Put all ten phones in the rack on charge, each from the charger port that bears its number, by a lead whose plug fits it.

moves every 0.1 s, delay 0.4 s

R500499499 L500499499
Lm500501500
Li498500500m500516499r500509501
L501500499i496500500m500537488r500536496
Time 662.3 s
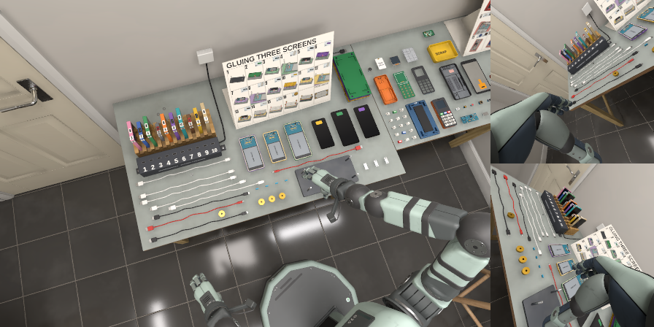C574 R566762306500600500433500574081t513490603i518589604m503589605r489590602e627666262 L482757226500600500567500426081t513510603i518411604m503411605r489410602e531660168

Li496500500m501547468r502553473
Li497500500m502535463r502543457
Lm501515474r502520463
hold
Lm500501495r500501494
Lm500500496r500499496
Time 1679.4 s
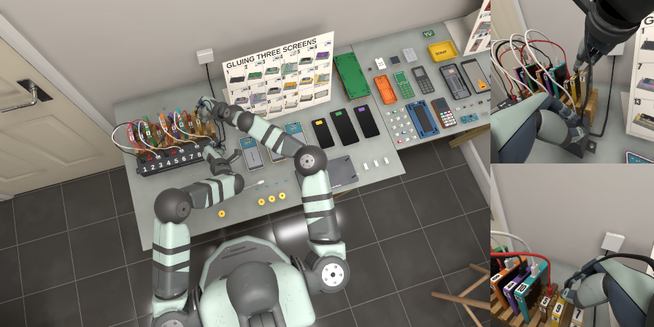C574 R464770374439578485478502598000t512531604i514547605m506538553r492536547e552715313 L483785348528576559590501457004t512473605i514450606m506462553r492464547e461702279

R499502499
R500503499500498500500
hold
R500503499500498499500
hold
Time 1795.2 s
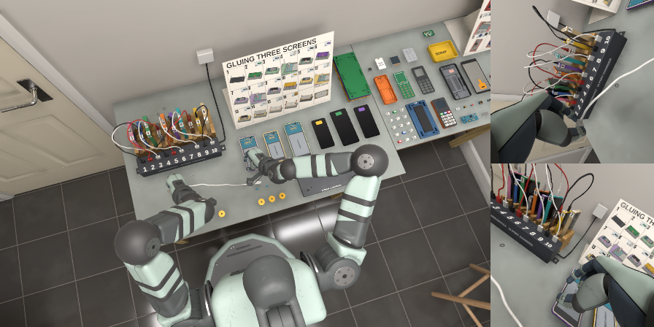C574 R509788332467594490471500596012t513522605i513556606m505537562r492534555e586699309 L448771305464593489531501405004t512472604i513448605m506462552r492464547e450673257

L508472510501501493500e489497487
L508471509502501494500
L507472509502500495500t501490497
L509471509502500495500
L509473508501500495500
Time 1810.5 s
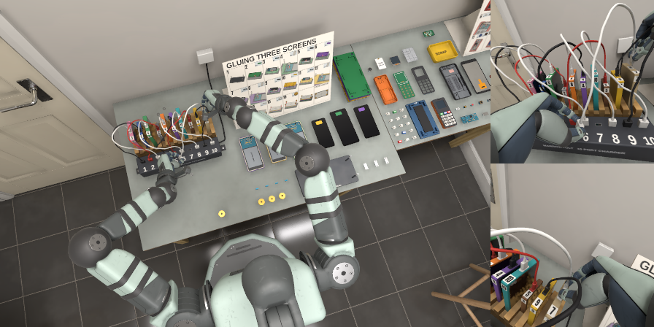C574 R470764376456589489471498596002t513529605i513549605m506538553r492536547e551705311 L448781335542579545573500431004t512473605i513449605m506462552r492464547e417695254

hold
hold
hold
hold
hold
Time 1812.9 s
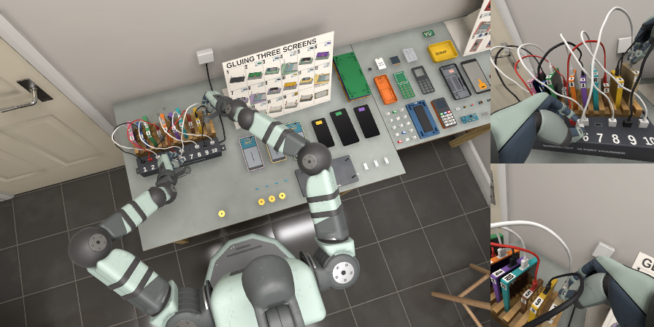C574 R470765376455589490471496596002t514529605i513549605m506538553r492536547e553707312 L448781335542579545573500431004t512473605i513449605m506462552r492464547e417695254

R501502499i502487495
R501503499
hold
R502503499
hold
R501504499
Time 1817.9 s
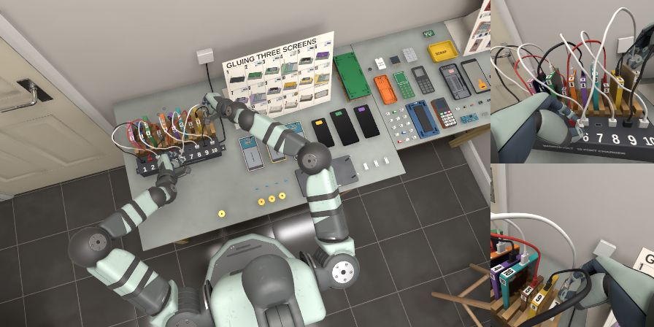C574 R470768376455589491471495596005t514527605i514551605m506538553r492536547e553708313 L448781335542579545573500431004t511473605i513449605m506462552r492464547e417695254

Rm500500502
Rm500500502
Rr500500501
R502499499
R503498499m500500501
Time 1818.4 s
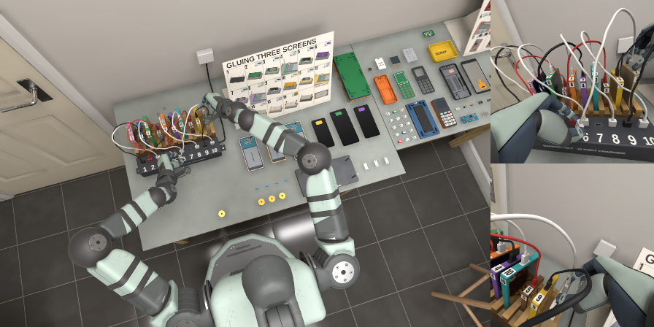C574 R470768376455589491471495596013t513522605i513557605m505537559r492534553e553708313 L448781335542579545573500431004t511473605i513449605m506462552r492464547e417695254

R504496500 Lt503489497
R505495500m500500501
R505495501
R506496501
R506497501
R507497500
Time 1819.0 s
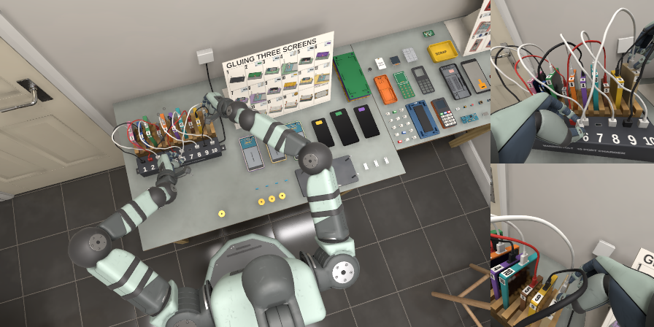C574 R471767376455589491471495596012t513522605i513557605m505537562r492534555e554708313 L448781335542579545573500431004t512473605i513449605m506462552r492464547e417695254

R507497500
R507497500 Lt500489497
R507498500
R506498500
R506497501
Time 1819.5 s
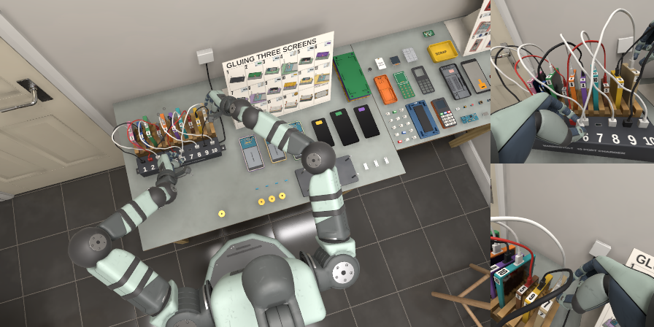C574 R474766377455589491471495596012t513522605i513557605m505537562r492534555e556707313 L448781335542579545573500431004t513473605i513449605m506462552r492464547e417695254

R506497501
R507497501
R507497500
R507497500
R506497500
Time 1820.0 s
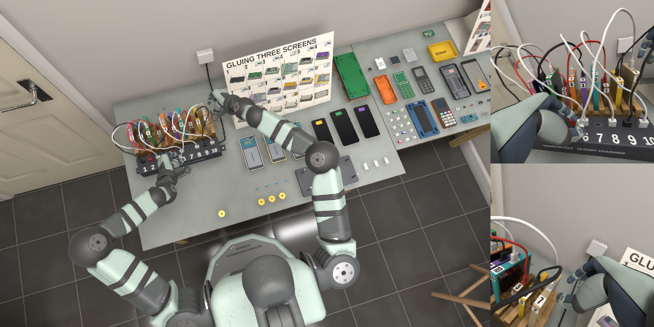C574 R477765378455589491471495596012t513522605i513557605m505537562r492534555e558706313 L448781335542579545573500431004t512473605i513449605m506462552r492464547e417695254

R506497501
hold
hold
hold
B500499500
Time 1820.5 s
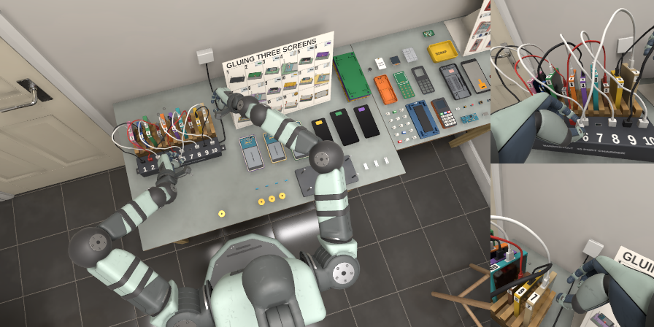C574 R480764379455589491471495596012t513522605i513557605m505537562r492534555e560705313 L448781335542579545573500431004t512473605i513449605m506462552r492464547e417695254

B498491500
B494477500
B491465500
B491464500
B493474499
hold
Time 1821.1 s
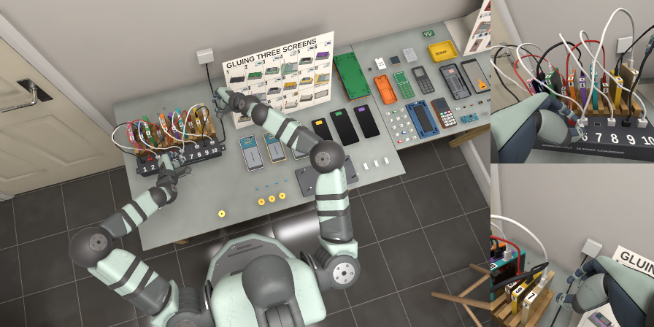C574 R481764379455589491471495596012t513522605i513557605m505537562r492534555e562705313 L449781335543578545573500431004t512473605i513449605m506462552r492464547e418695254

hold
hold
hold
hold
hold
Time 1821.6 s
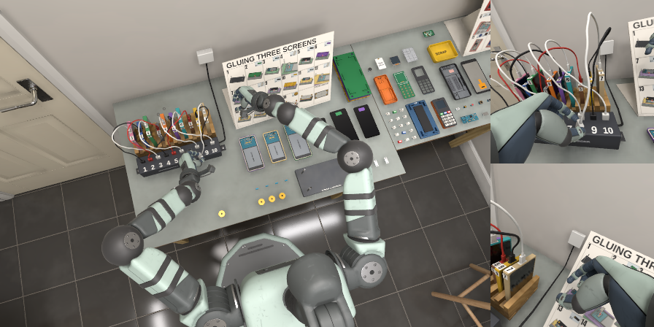C574 R498763380454588491471495596012t513522605i513557605m505537562r492534555e576705314 L466780336542579545573501431004t512473605i513449605m506462552r492464547e432695255

hold
hold
hold
hold
hold
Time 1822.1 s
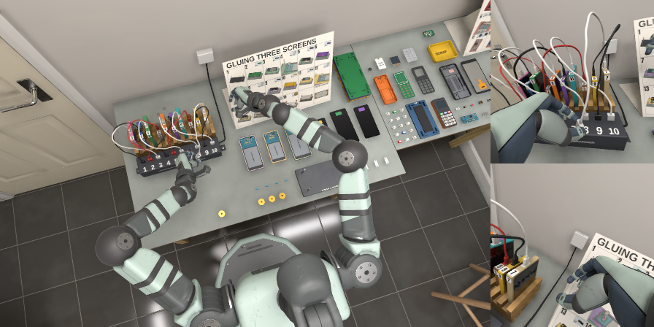C574 R496764380454589491471495596012t513522605i513557605m505537562r492534555e576705314 L464780335542579545573500431004t512473605i513449605m506462552r492464547e432695255

hold
R502499497500499500500 L501499499501498500500
R502499495501497499500 L500499498502495500500
R503499493501495498500 L499499498502492500500
R504499491501494498500 L499499498502490499500
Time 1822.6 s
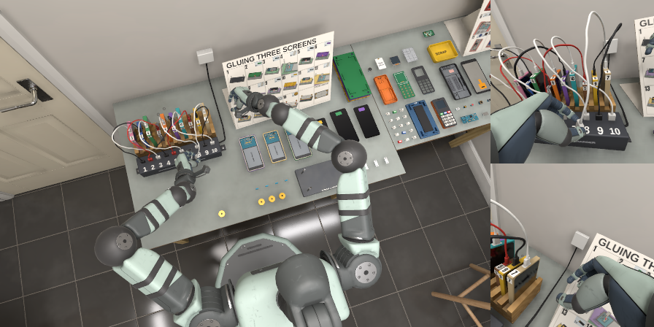C574 R495764379455589491471495596012t513522605i513557605m505537562r492534555e576705314 L463781335542579545573500431004t512473605i513449605m506462552r492464547e432695255

R504499490502493497500 L499500498503488499500
R504500490502492497500 L499501498504487500500
R504500489502491497500 L499501498504486500500
R504500489502491497500 L499501499504486499500
R503500489502492497500 L499501499504486499500
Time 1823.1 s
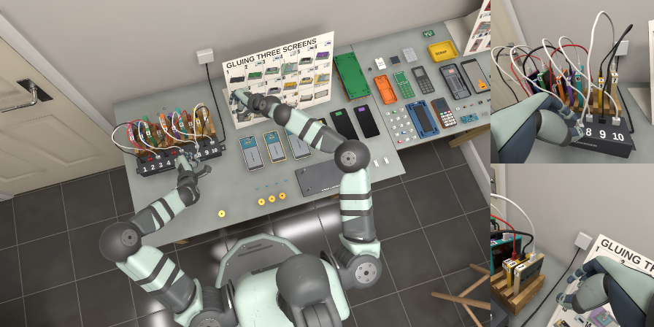C574 R496764376458590489463494593012t513522605i513557605m505537562r492534555e578703313 L462780335536576554582501443004t512473605i513449605m506462552r492464547e435694259

R503501489501492497500 L498501499504486499500
R502501490501492497500 L498501500504486499500t501487496i501510497
R502501490502493497500 L499501500504485499500t501488497i501509498
R501503490502493497500 L499501500504485499500
R501504490501493497500 L499501501504486500500t502489496i502512496e529508517
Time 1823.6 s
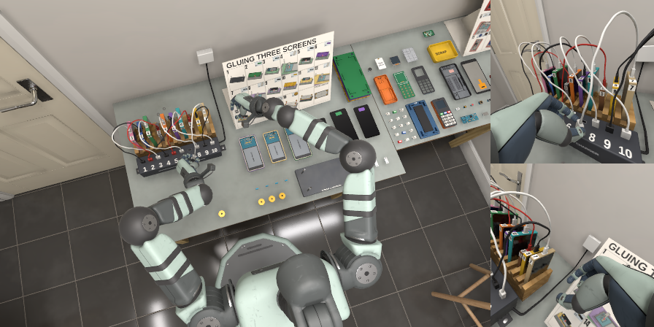C574 R498764371465593486449494586012t513522605i513557605m505537562r492534555e580701313 L460781335522572566593504464004t512473605i513449605m506462552r492464547e446696269

R501505491501493497500 L499502501504486500500t501491497i502512496e533505515
R500506491502493497500 L499503501504486499500e534505514
R500507490502493498500 L498504502504486499500t502490497i502510497e532506512
R499508489501493498500 L498504503504486499500e531507510
R499510488501493497500 L498504504504486499500e530508508
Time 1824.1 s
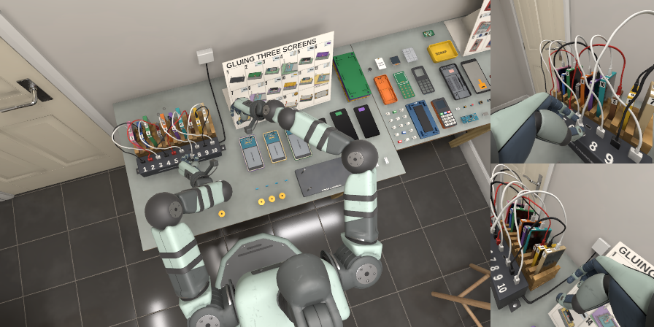C574 R499766367472595485439495579012t513522605i513557605m505537562r492534555e581700312 L459782336507567574599504486004t511472605i513448606m506462552r492464547e457699276

R498511487502492497500 L498503505504486499500e527509507
R497515487502490496500 L497505507503487499500e524511506
R496518487502488495500 L496506509503489500500
R494519488503488495500 L497508511502492500500
R493519488503490496500 L497508511502493499500
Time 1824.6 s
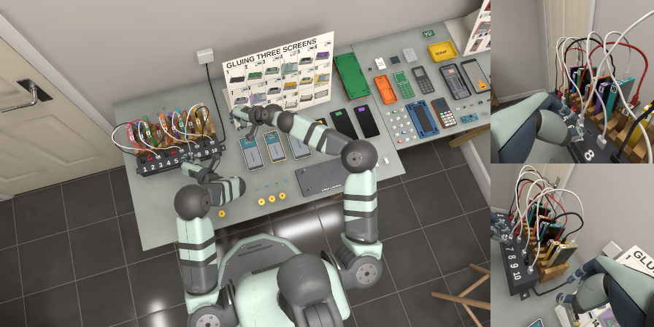C574 R499771362478596484429496570012t513522605i513557605m505537562r492534555e580700312 L458784338490562578599502512004t511472605i514449606m506462552r492464547e473701282

R494517489502492497500 L497508510
R496513491501494498500 L497506507
R498507495 L498503504
hold
hold
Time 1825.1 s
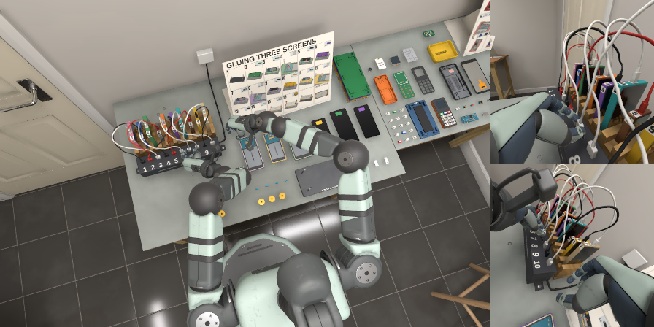C574 R496781356489598485417499556012t513522605i513557605m505537562r492534555e576703313 L456788344477559578596500528004t512472605i514449606m506462552r492464547e481708285

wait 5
L499499498
hold
hold
R500500498500499500500
hold
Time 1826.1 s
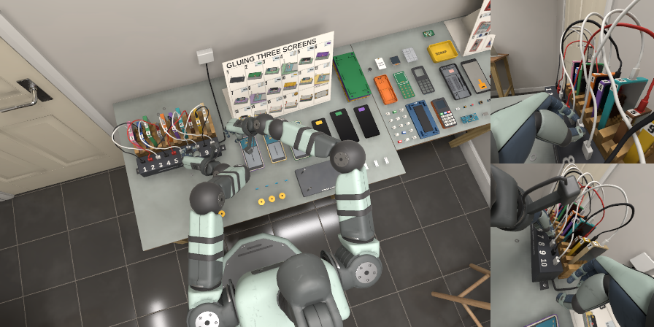C574 R496783355490598485415500552012t513522605i513557605m505537562r492534555e574705313 L455789346477559578596500528004t512472605i514449606m506462552r492464547e481711285

hold
R500499499 L501500499
hold
L500500498
L500500498
hold
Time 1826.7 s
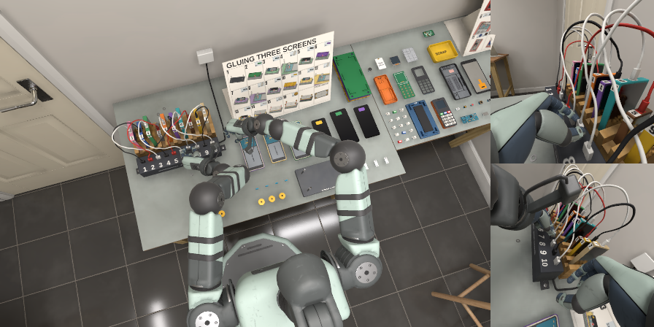C574 R496783355491598485414500551012t513522605i513557605m505537562r492534555e574705313 L455789346477559578596500528004t512472605i514449606m506462552r492464547e481711285

L500500499
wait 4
R500499499 L500499498500499500500
L501499499500497499500
L501500499501497498500
L501500499501497498500
hold
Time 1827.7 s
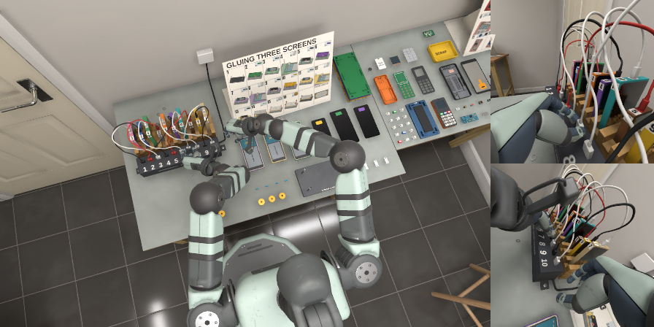C574 R496783355491598485414500551012t513522605i513557605m505537562r492534555e574705313 L455790346477559578596500528004t512472605i514449606m506462552r492464547e481711285

hold
hold
hold
hold
hold
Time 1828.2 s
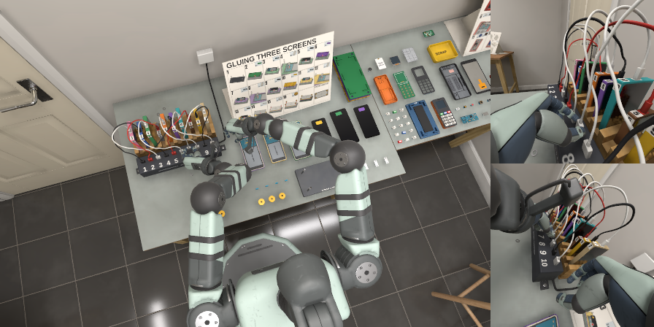C574 R496783355491598485414500551012t513522605i513557605m505537562r492534555e574705313 L455790346475559577594498533004t511472605i514449606m506462552r492464547e482712286

Lt503490497
L501500499
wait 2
L500500499
L500501499
hold
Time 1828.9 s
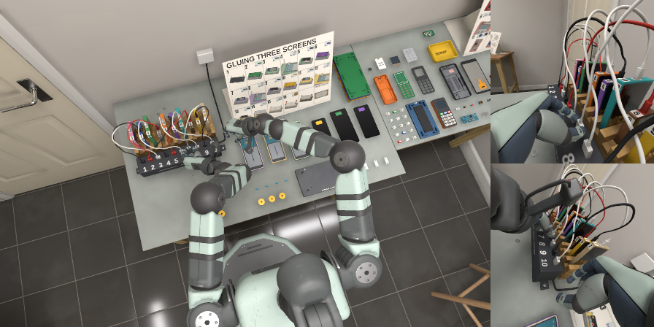C574 R496783355491598485414500551012t513522605i513557605m505537562r492534555e574705313 L455790346475559577595498533004t512472605i514449606m506462552r492464547e482712286

L500501499
L500501499
L500502499
Lt500488496i501513495
L500499499t501485495i502516494
